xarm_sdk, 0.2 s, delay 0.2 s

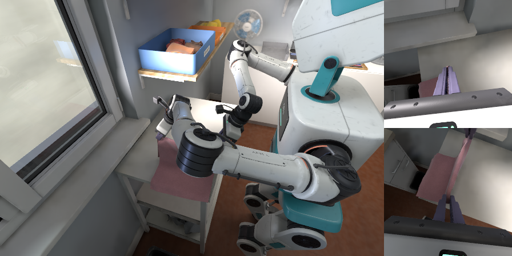R 367 37 948, 43 10 -90, 23 -97 0, 12. L 616 46 948, 50 -12 -86, -9 -99 9, 5. Base. Camera 254 578 1545, 27 -70 -66, -94 -34 -2
right.set_servo_cartesian([367.0, 37.4, 947.5, -179.9, -26.3, 13.0])
right.set_gripper_position(77)
left.set_servo_cartesian([616.4, 46.0, 947.9, 174.1, -30.5, -2.3])
left.set_gripper_position(31)
base.move(0.0, 0.0, 0.0)

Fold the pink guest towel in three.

right.set_servo_cartesian([370.8, -8.3, 951.7, -179.7, -26.0, 9.7])
right.set_gripper_position(41)
left.set_servo_cartesian([620.9, 0.5, 953.1, 178.5, -30.5, -6.0])
left.set_gripper_position(0)
